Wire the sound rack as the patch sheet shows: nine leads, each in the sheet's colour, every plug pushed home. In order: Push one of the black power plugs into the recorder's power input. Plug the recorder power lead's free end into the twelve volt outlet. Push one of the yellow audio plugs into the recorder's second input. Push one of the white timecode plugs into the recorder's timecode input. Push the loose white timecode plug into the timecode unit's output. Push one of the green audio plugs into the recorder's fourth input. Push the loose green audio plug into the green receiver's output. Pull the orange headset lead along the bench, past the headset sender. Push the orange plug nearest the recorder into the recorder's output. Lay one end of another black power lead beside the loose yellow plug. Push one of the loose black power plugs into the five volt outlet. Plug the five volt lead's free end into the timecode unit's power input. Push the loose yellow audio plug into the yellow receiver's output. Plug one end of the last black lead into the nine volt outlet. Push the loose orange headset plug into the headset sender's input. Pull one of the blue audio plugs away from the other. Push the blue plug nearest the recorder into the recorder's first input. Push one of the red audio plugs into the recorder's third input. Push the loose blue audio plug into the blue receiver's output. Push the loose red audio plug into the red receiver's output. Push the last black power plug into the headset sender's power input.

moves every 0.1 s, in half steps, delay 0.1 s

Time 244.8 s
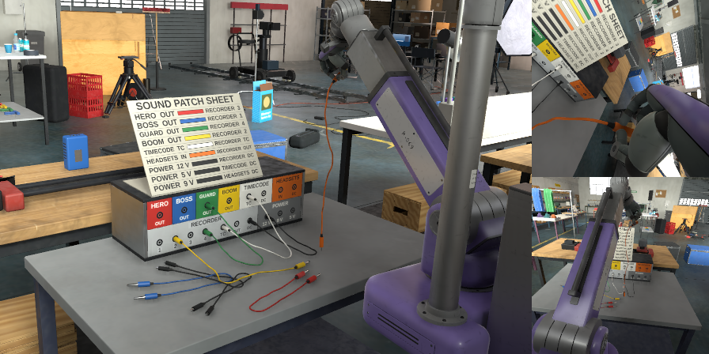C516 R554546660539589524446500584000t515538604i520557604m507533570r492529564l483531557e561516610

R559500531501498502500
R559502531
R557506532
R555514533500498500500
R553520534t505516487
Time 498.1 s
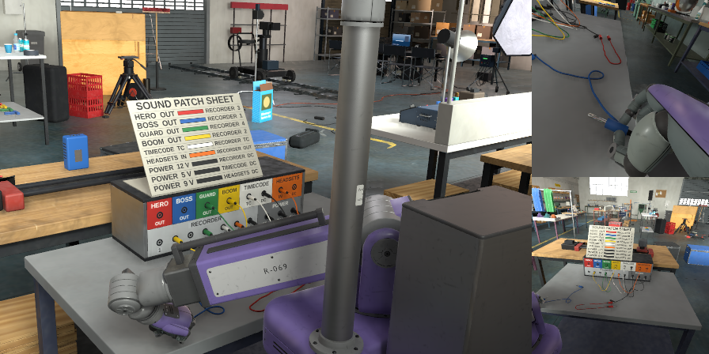C516 R451682544485589543595500532000t517536604i519559604m507533570r492529564l483531557e457630509

hold
R497498503500496500500
R492498508500492500500
R486498513500486500500
R480498515501482502500
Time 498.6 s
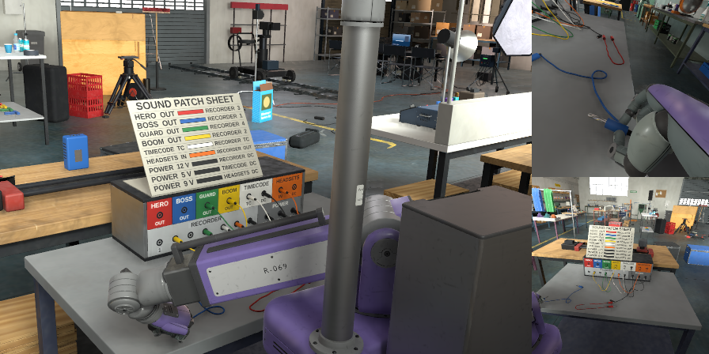C516 R449681546484589542593500537000t517536604i519559604m507533570r492529564l483531557e457630509

R472496521501474502500
R465496526500470500500t502513490i502489494
R461496530500466500500
R459498531501464502500
R457496531501462502500
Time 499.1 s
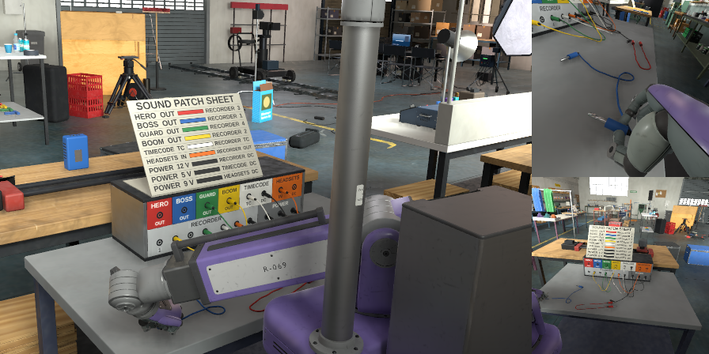C516 R439681552473589536580500560000t518536604i519559604m507533570r492529564l483531557e457630512

R458494533501462502500
R460494534501462502500
R465494535501462502500
R472496531501462502500
R478496531501462502500
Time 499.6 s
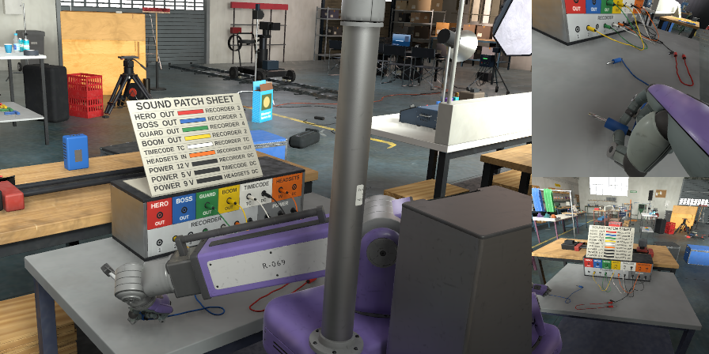C516 R429680559463589525557500582000t518536604i519559604m507533570r492529564l483531557e459629518

R482498529501462502500
R483500531501462502500
R485500530501464502500
R488500529501464502500
R488500529501462502500
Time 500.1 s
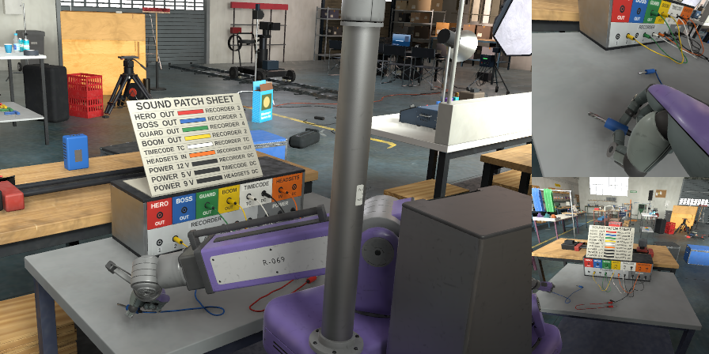C516 R424681566456589513528500596000t518536604i519559604m507533570r492529564l483531557e465629526

R488502529500462500500
R490502528500464500500
R491502530501464502500
R493502534501462502500
R495504535501462502500
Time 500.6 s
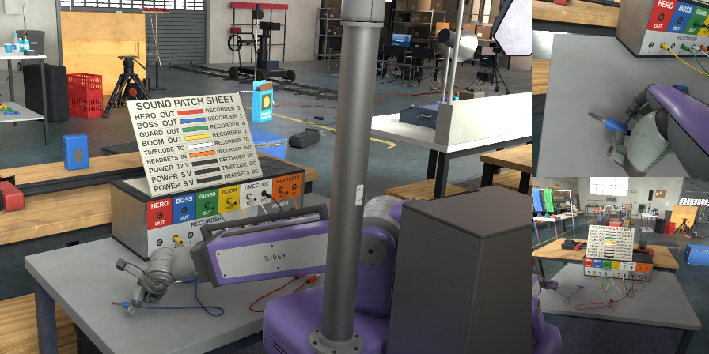C516 R421682573455589498496500600000t518536604i519559604m507533570r492529564l483531557e470630537

R496504536500464500500
R497502538500464500500
R499502538499464503500
R501504534499466503500
R504504529501472502500
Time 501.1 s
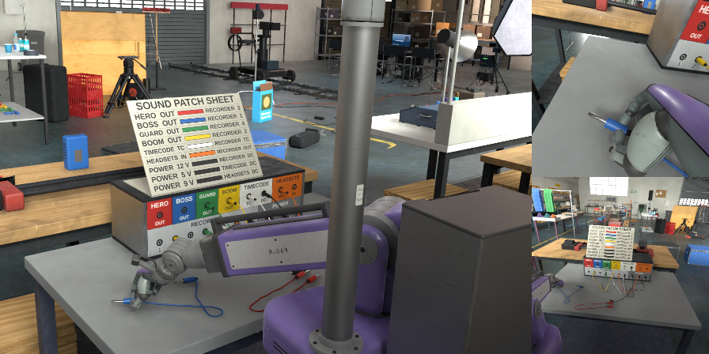C516 R420683581457589484465500594000t518536604i519559604m507533570r492529564l483531557e474632552

R505502522503476501500
R504502514501482502500
R504500509500488500500
hold
R503498501500498500500
